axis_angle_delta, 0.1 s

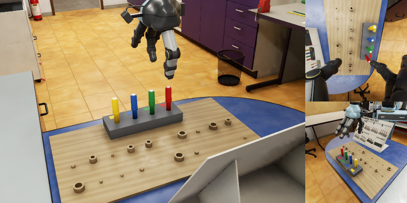R 619 -291 259, 4 -4 -100, 79 -61 6, 83, tips 0 -54 176, 30 125 157, 0 52 178, -30 124 157. Camera 254 378 566, 44 -75 -49, -87 -49 -3

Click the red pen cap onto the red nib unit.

position: 0.0 0.2 0.1; rotation: 0.81 0.58 0.09 0.2; gripper: 10.2; thumb: 0.0 -1.1 0.0; middle: 0.0 1.1 0.0; ring: 0.0 0.0 0.0
